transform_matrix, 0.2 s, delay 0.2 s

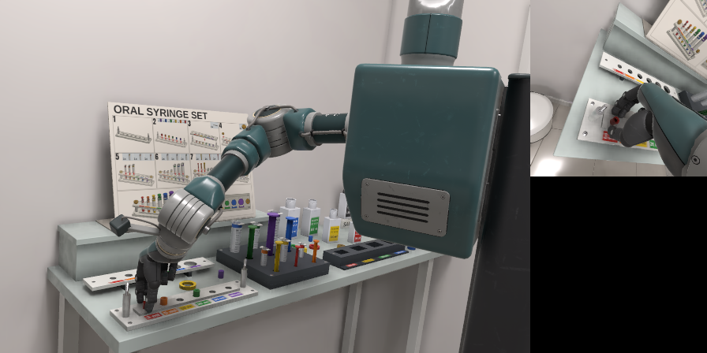R 491 57 32, 4 6 -100, 85 -53 0, 21, tips 15 29 125, 23 65 126, 7 65 125, -10 41 63, -22 40 57. Base. Camera -87 645 411, 50 -85 -15, -85 -52 10
matrix: 0.526 0.849 0.044 0.491 0.847 -0.528 0.065 0.057 0.078 0.003 -0.997 0.032; gripper: 0.021; thumb: 0.015 0.029 0.125; index: 0.023 0.065 0.126; middle: 0.007 0.065 0.125; ring: -0.010 0.041 0.063; little: -0.022 0.040 0.057
base: 0.000 0.000 0.000

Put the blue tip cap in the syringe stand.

matrix: 0.526 0.849 0.044 0.491 0.847 -0.528 0.065 0.056 0.078 0.003 -0.997 0.073; thumb: 0.015 0.028 0.125; ring: -0.010 0.041 0.065; little: -0.021 0.039 0.059
